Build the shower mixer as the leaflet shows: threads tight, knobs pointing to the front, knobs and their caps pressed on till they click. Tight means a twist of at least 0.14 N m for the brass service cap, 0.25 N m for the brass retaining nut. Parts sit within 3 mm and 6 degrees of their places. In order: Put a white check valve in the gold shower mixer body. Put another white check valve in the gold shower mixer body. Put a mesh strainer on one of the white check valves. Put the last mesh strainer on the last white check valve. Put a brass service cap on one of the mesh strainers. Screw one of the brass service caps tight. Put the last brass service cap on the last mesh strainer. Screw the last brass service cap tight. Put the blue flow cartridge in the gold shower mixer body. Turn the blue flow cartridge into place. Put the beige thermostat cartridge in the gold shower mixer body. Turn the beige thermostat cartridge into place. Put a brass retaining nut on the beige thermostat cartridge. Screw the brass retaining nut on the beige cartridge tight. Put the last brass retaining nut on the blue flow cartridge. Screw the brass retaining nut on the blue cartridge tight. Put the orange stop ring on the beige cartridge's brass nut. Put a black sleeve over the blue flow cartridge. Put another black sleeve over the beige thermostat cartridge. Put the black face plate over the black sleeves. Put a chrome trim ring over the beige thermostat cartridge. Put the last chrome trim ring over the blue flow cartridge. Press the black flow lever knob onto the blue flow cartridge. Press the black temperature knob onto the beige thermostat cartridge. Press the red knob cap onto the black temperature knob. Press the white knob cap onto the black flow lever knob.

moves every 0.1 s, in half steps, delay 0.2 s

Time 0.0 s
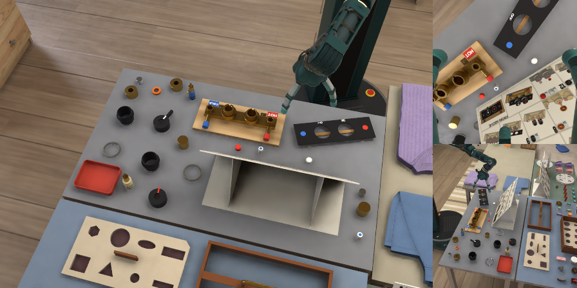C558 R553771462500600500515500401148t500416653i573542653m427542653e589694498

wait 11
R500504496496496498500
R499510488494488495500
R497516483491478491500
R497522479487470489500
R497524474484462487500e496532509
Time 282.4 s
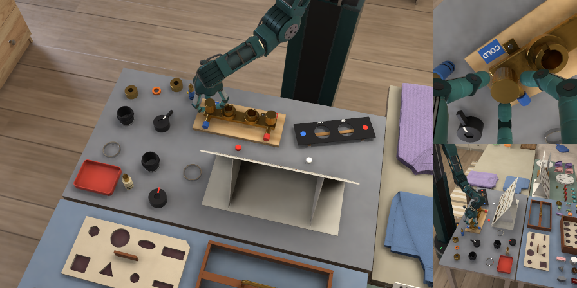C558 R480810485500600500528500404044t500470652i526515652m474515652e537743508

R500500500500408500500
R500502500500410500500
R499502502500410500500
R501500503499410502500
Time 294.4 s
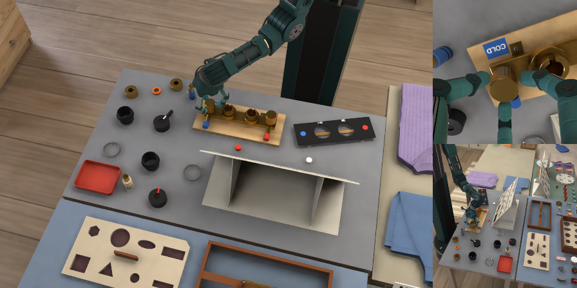C558 R480810485500600500552500415043t500470652i526515653m474515652e541745510

R500500500499410502500
R500500500499410502500
R500500500499410502500
R499500502499420502500
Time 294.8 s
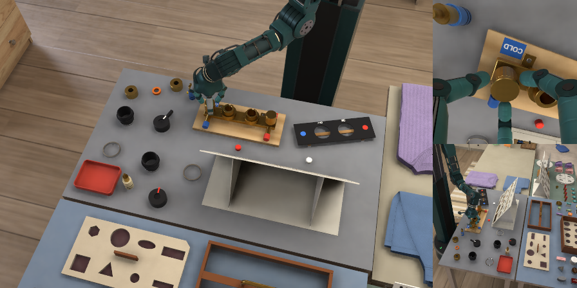C558 R480810485501600500593499464044t500470652i526515653m474515652e549749517

R497500501499452502500
hold
R500500500500498500500
Rt500503501i496498500m503499501
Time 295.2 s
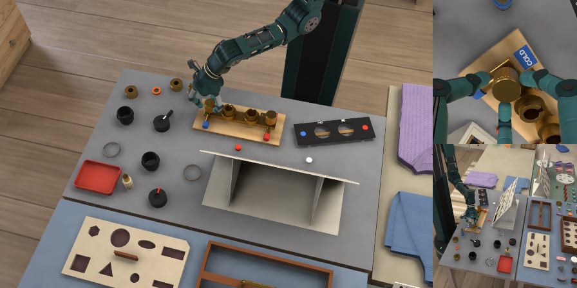C558 R480810485500600500599500516044t500470652i526515653m474515652e554750522

Rt500504501i495497500m504498501
Rt500504500m504498500
Rt500506500i500500499m505497500
Rt500506500m505497500
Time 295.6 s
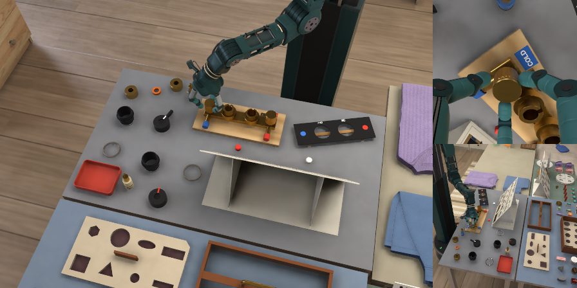C558 R480810485500600500598500517039t500472653i524514653m476514653e554750522

Rt500505500i501500500m505497500
Rt500502499i497498500m503499499
Rt500506497i490494497m508495496
Rt500511495i484491493m514492493
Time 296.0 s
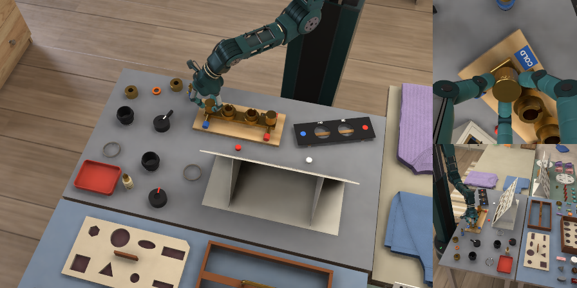C558 R480810485500600500598500517033t500477653i525514652m480512653e554750522

Rm513493493
R500500500500506500500t500509496i488493494m511494494
R500500500500524500500i488493495
R500498500500542500500
R502498501500550500500
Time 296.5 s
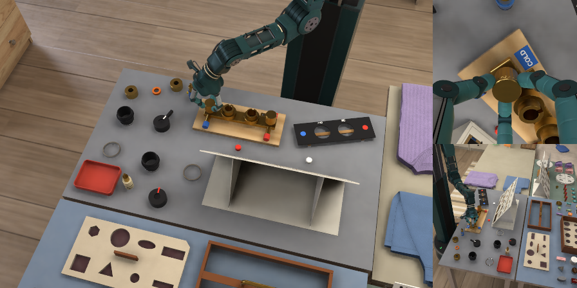C558 R480810485500600500599500516030t500478652i523513652m481511652e554750522

R502498501500550500500m511494495
R502498501500550500500m511494495
R502498501500550500500t500511496i486492494m513493494
R502498501501550498500t500509496i488493495m511494495
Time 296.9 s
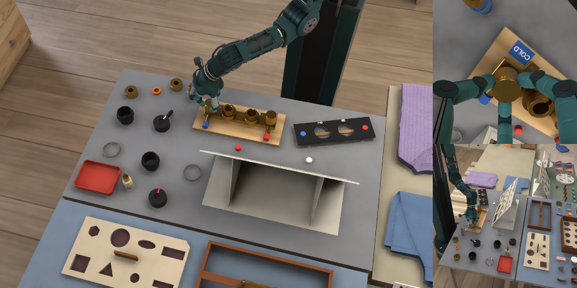C558 R480810485499600500599500484031t500477652i523513652m481511652e552749520

R502498501501550498500t500511496i486492494m513493494
R504498500500552500500t500512495i485491493m515492493
R504498500500550500500t500513494i484490492m516492492
R503498499501550498500m516492492
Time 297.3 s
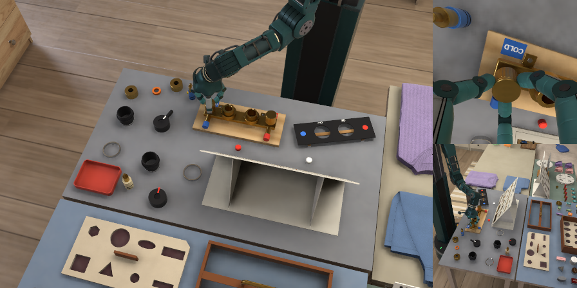C558 R479810485500600500586500450030t500477652i522513652m481511652e548748516

R503498499501550498500m515492492
R504498497500550500500m516492492
R504498497500550500500
R504498497498552499500
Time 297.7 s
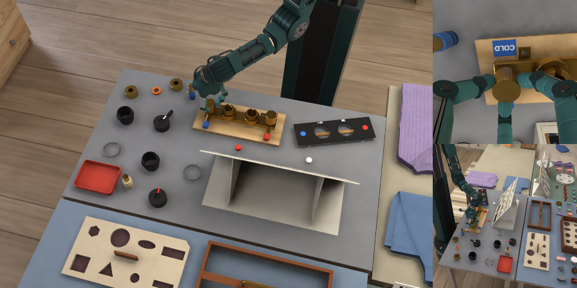C558 R479810485500600500563501422030t500478652i522513652m481511652e543746512

R503498499499548497500
R503498499499536497500i486491493m515492492
R501500498500492500500
hold
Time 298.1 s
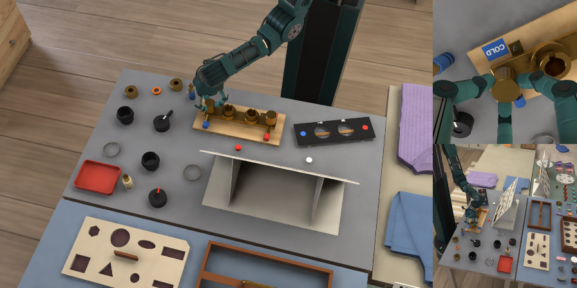C558 R480810485499600500532500405029t500477652i521512652m481511652e538744508

R503498499
hold
Ri486491493
Ri486491493
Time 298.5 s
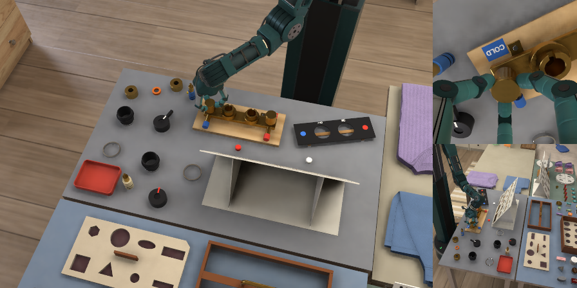C558 R480810485499600500535501406030t500477652i521512652m481511652e538744508

R501498498499504502500i486490493
R500498500499510502500i486490493
R500498500500514500500i486490493
R500498500500512500500t500512495i489492495m513492494
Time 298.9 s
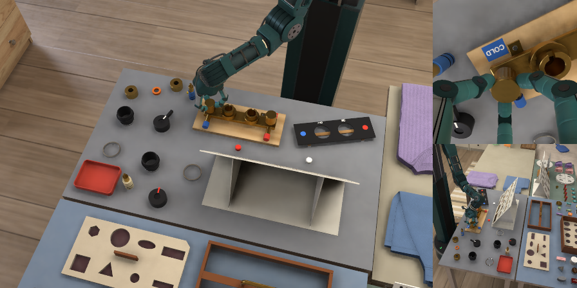C558 R480810485499600500534501406030t500477652i521512652m481511652e538744508

R500498500500508500500t500510496i491493496m511493495
Rt500512495i489491495m512492494
Rt500513495i487490494m514491493
Rt500513494i486490493m515491492
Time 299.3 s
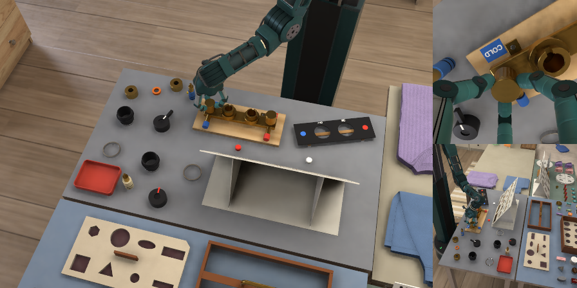C558 R480810485499600500526501404030t500477652i522512652m481511652e537743508

Ri486490493m515491492
Ri486490493m515491492
Ri486490493
Ri486489493
R503498499i486489493
Ri486489493
Ri486489493m515491492
Ri487489493m515491492
Ri487489493m515490492
Rt500513495i487490494m514491493
Rt500506498i494495498m507496497
Rt500499500i500500501m500500501
Ri501500500m499500500
Rt500499500i501501500m499501500
Rt500499499i502501499m498501499
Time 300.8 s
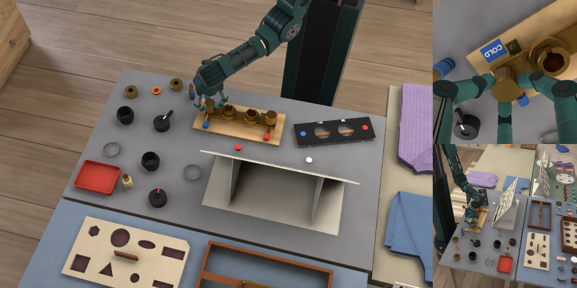C558 R480810485499600500526501403031t500476652i522513652m481511653e537743508

Rt500497499i503502499m497501499
R500498500t500495500i504502500m495503500
Ri502501500
hold
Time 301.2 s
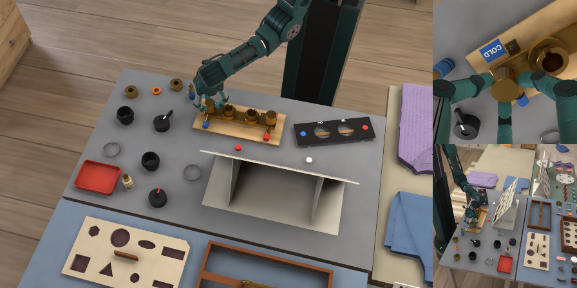C558 R480810485499600500526501403036t500474652i524514652m479512652e537743508

hold
Ri500500501
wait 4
R500502500
hold
hold
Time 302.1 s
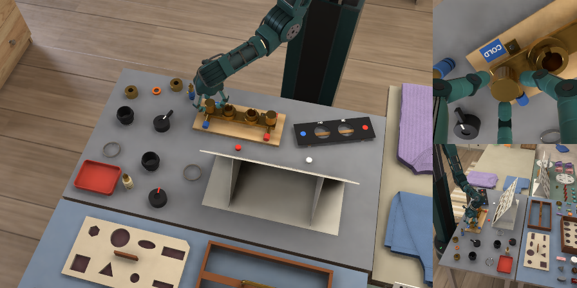C558 R480810485499600500526501403043t500470652i526515653m474515653e537743508

R500498500
R500490500
R501478503
R499462502500498500500
